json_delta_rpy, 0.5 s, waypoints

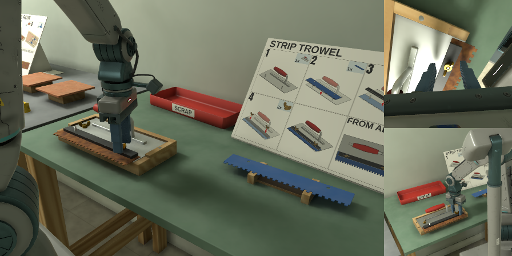R 376 132 59, 0 0 -100, -86 -52 0, 42. Base. Camera -32 -436 396, 69 60 -40, 66 -75 1

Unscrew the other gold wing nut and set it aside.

{"arm": {"position": {"x": -0.5, "y": -0.3, "z": -0.2}, "rotation": {"roll": 0.0, "pitch": -0.1, "yaw": -63.5}}, "base": {"forward": 0.0, "left": 0.1, "turn_left": 0.0}}
